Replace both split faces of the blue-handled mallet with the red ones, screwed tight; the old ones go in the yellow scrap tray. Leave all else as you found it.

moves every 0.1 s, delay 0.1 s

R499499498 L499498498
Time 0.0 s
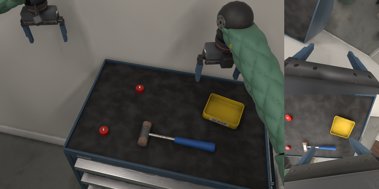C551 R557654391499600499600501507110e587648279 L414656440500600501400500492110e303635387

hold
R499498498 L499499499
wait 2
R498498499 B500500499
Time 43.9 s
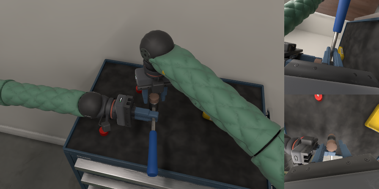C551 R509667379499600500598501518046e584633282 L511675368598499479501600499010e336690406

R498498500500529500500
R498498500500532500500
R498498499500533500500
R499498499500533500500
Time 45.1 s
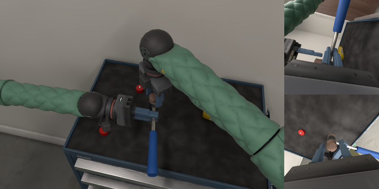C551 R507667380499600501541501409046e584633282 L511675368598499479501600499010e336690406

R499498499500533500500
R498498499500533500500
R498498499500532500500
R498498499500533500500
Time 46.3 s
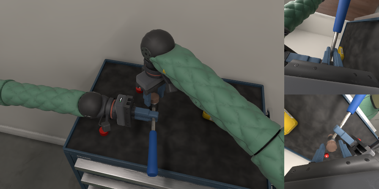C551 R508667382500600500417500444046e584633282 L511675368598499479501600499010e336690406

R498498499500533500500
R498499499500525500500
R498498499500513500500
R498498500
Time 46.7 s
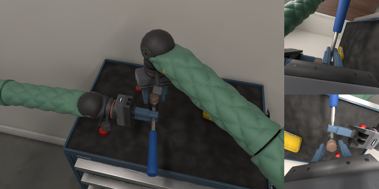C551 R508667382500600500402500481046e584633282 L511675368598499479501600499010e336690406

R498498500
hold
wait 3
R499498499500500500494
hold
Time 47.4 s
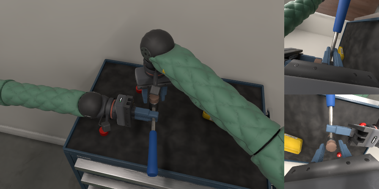C551 R508667382500600500402500482046e584633282 L511675368598499479501600499010e336690406

hold
R498498499500500500494
hold
R498499499501500500494
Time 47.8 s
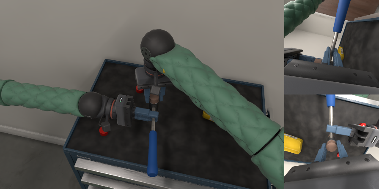C551 R508667382500600500402500482033e584633282 L511675368598499479501600499010e336690406

hold
R498498499500500500494
hold
hold
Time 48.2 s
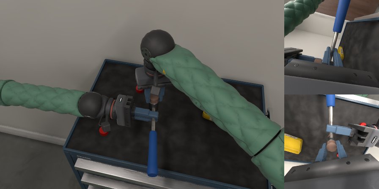C551 R508667382500600501402500482030e584633282 L511675368598499479501600499010e336690406

hold
hold
R499499499
hold
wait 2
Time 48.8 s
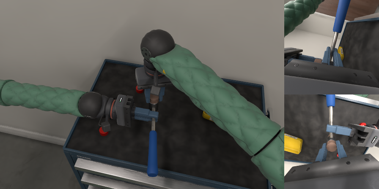C551 R508667382500600501402500482030e584633282 L511675368598499479500600499010e336690406

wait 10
R498498499500491499500
R498498499500475499500
R498499499500462500500
R499499499500458500500
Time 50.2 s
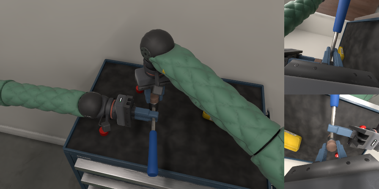C551 R508667382500600501408501460030e584634282 L511675368598499479501600499010e336690405

R499498499500459500500
R498498499500458500500
R498498499500458500500
R498498499500457500500
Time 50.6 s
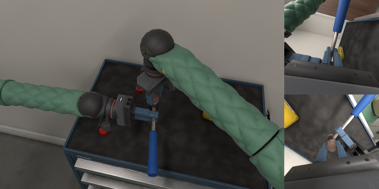C551 R507667382500600500446500416030e584636283 L511675368598499479500600499010e336690406

R498498499500459500500
R498499499500459500500
R498498500500457500500
R499498500500458500500
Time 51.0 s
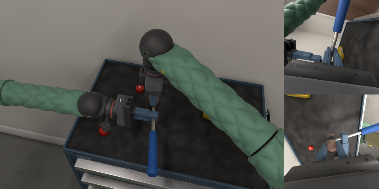C551 R507667381500600500503500400030e584637284 L511675368598500479500600499010e336690406

R499498500500458500500
R499498499500458500500
R498498499500458500500
R498498499500458501500
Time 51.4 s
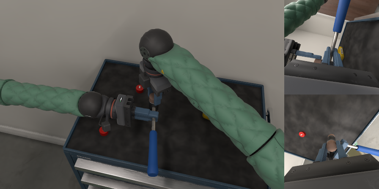C551 R508667380500600500559500419030e584639284 L511675368598500479500600499010e336689406

R498498499500458501500
R498498499500458500500
R498498499500458500500
R498498499500458500500
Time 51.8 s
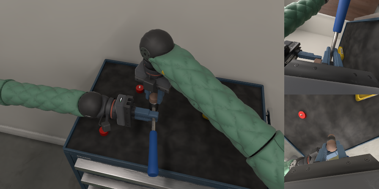C551 R508667380500600501594500466030e584640284 L511675368598499479500600499010e336690406

R498498499500458500500
R498498499500467500500
R498498499500483500500
hold
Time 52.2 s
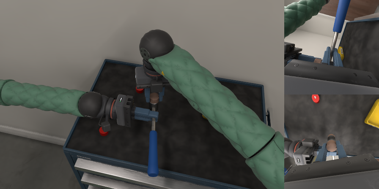C551 R509667380500600501599500517030e584642284 L511675368598500479500600499010e336690406

hold
R498498499500500500500
hold
R499498499
R499497499
hold
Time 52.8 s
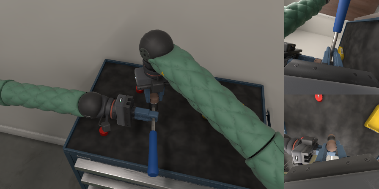C551 R509667380500600501598500519030e584641284 L511675368598499479500600499010e336690406

R498497499
R498496499
hold
R498499499
L498498499
hold
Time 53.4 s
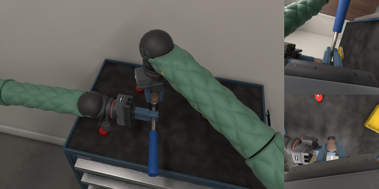C551 R509667379500600501598500519030e584642284 L511675368598499479500600499010e336690406

hold
R499498499
hold
hold
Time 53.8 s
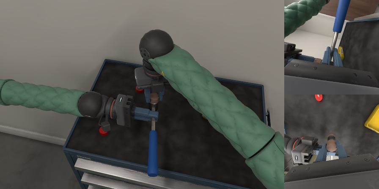C551 R509667380500600501598500519030e584642284 L511674368598500479500600499010e336689406

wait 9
R498499499
hold
hold
R499498499500500500516
L499497499
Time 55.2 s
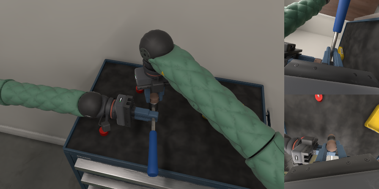C551 R509667380500600501598500519030e584642284 L511675368598500479500600499010e336689406

hold
hold
hold
hold
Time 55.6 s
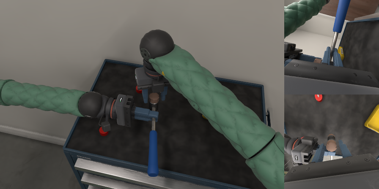C551 R509667379499600501598500519046e584642284 L511674368598499479501600499010e336690406

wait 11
R498498499500506500500
R498498499500518500500
R498498499500528500500
R498499500500533500500
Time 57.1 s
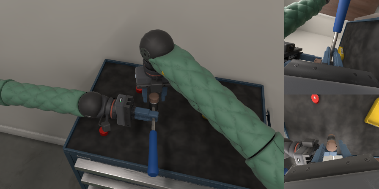C551 R508667379499600501600501497046e584642284 L511674368598499479501600499010e336690406

R499499500500533500500
R499498499500532500500
R499498499500532500500
R498498499500533500500
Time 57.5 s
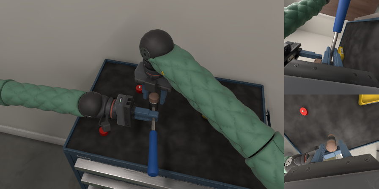C551 R508667380500600501588501452046e583642284 L511674368598499479501600499010e336690406

R498498499500533500500
R498498499500532500500
R498498499500532500500
R498498499500533500500
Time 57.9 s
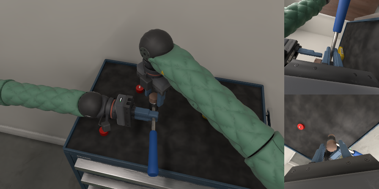C551 R507667380500600501557501418046e583642284 L511674368598499479501600499010e336690406

R499498499500533500500
R499499499500533500500
R499499499500532500500
R498498499500532500500
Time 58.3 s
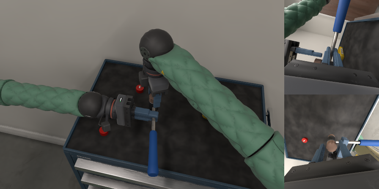C551 R507667381500600501514500401046e583642284 L511674368598499479501600499010e336690406

R498498499500532500500
R498498500500533500500
R498498500500533500500
R498498499500533500500
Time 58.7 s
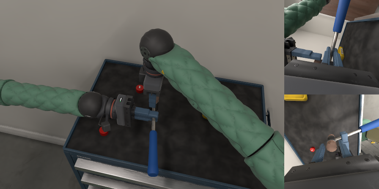C551 R507667381500600500468500405046e583642285 L511674368598499479501600499010e336690406

R498498499500532500500
R498498499500532500500
R498498499500533500500
R499499499500532500500
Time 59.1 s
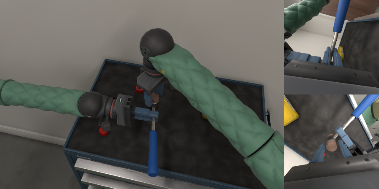C551 R507667382500600500429500430046e583642285 L511674368598499479501600499010e336690406

R499499499500532500500
R498498499500532500500
R498498499500532500500
R498498499500527500500
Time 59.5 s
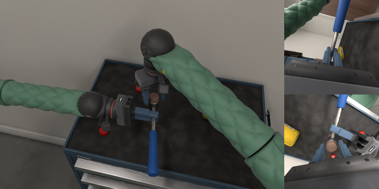C551 R508667382500600500405500469046e583642284 L511674368598499479501600499010e336690406

R499498499500515499500
hold
hold
hold
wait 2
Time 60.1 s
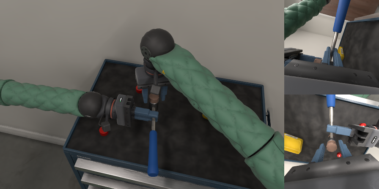C551 R508667382500600500402500482046e583642284 L511674368598499479501600499010e336690406

hold
R498498500500500500494
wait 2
R498499499500500500494
hold
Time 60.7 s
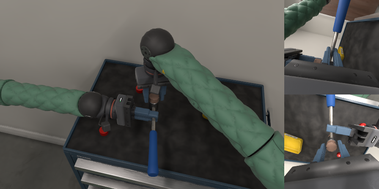C551 R508667382500600500402500482034e583642285 L511674368598499479501600499010e336690406

R499498499500500500494
R499498499
R498498499501500500494
hold
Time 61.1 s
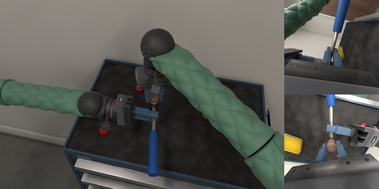C551 R508667382500600500402500482030e583642284 L511674368598499479501600499010e336690406

R498498499500500500500
hold
hold
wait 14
R499498499500493500500
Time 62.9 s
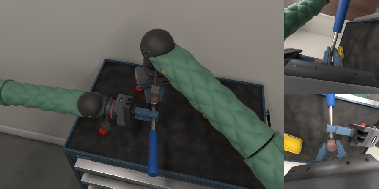C551 R508667382500600500402500482030e583642284 L511674368598499479500600499010e336690406

R499498499500480500500
R499498499500469500500
R498498499500464500500
R498498499500463500500
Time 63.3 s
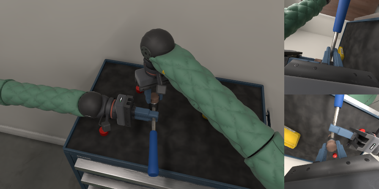C551 R508667382500600500412500452030e583643285 L511674368598500479500600499010e336689406

R498498499500463500500
R499498499500463500500
R499498499500464500500
R499498499500463500500
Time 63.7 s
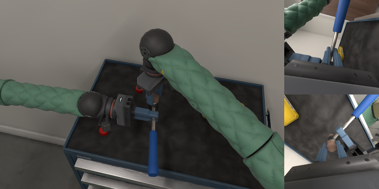C551 R507667382500600500447501415030e583644285 L511674368598500479500600499010e336689406

R498498499500462500500
R498498499500463500500
R498498499500464500500
R499498499500471500500
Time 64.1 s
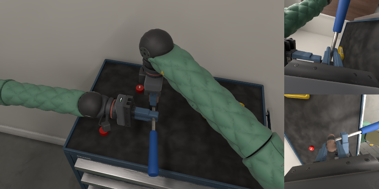C551 R507667381500600501498501400030e583645285 L511674368598500479500600499010e336690406

R499498499500483500500
hold
hold
hold
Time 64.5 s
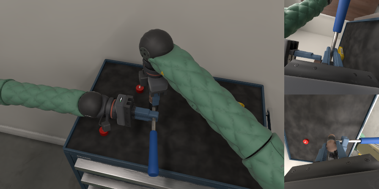C551 R507667381500600501519501402030e583645285 L511674368598500479500600499010e336689406

hold
Re499498502
R499497499e500494501
hold
R499497499e500495501
